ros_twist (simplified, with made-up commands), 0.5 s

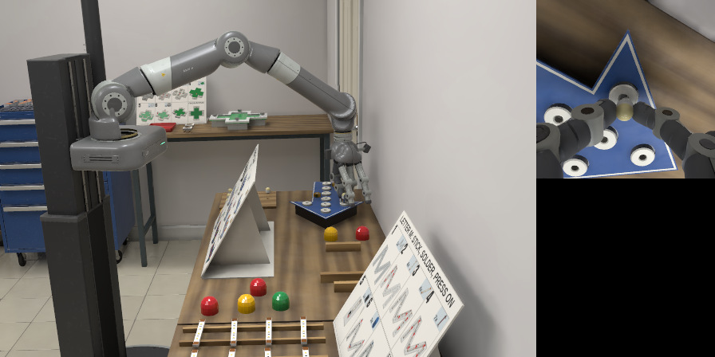R 718 257 85, 3 -4 -100, 57 -82 5, 12, tips 0 -20 175, 30 95 176, 0 15 177, -30 95 176. Base. Camera 873 -1678 700, -20 94 -28, 98 20 -3

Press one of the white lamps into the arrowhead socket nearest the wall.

twist: {linear: {x: 0.001, y: 0.001, z: -0.027}, angular: {x: 0.00, y: 0.00, z: 0.00}}
gripper: {position: 0.000}
thumb: {thumb_x: 0.000, thumb_y: 0.000, thumb_z: 0.000}
index: {index_x: 0.000, index_y: 0.000, index_z: 0.000}
middle: {middle_x: 0.000, middle_y: 0.000, middle_z: 0.000}
ring: {ring_x: 0.000, ring_y: 0.000, ring_z: 0.000}
cmd_vel: {linear: {x: 0.000, y: 0.000}, angular: {z: 0.000}}
